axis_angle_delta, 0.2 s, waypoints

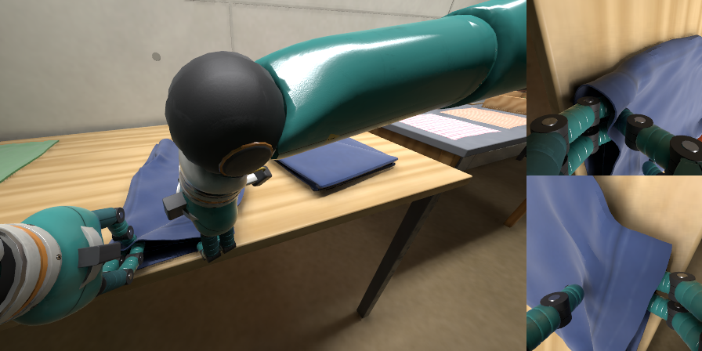R 440 -14 33, 52 17 -84, -80 -26 -54, 49, tips 0 -34 146, 12 32 146, -12 32 147. L 426 84 37, 70 -10 -71, 70 -10 71, 0, tips 0 6 145, 12 -2 147, -12 -2 146. Base. Head -20 32. Camera 192 -31 265, 80 -29 -53, -34 -94 0

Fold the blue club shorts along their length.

right position: 0.0 0.0 -0.2; rotation: 0.07 -0.85 -0.52 0.1; gripper: 5.2; thumb: 0.0 0.0 0.0; index: 0.0 0.2 0.0; middle: 0.0 0.2 0.0
left position: 0.0 0.4 0.0; rotation: 0.73 0.52 0.45 0.1; gripper: 0.0; thumb: 0.0 -2.8 -2.0; index: 0.0 2.6 -1.6; middle: 0.0 2.3 -1.4
base: 0.0 0.0 0.0
